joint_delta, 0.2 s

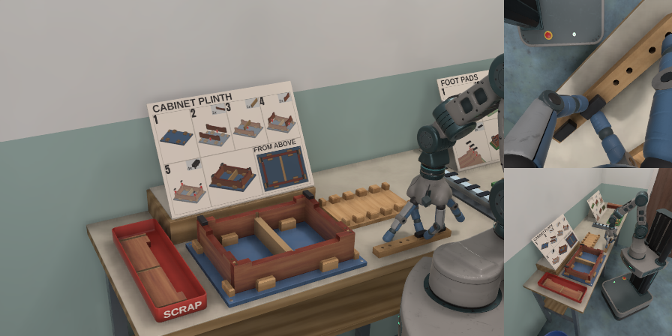R joints 129 -88 7 137 -1 36 6, 153 -301 21, 0 1 -100, 68 -73 -1, 12, tips 0 -13 158, 117 0 144, 0 18 158, -116 0 144. Torso joints 558. Base. Camera 140 1167 885, 28 -85 -44, -95 -31 -1

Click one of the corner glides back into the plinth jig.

R500500499500500499500488t500508496i495500504m500489495r507500505 B500500500
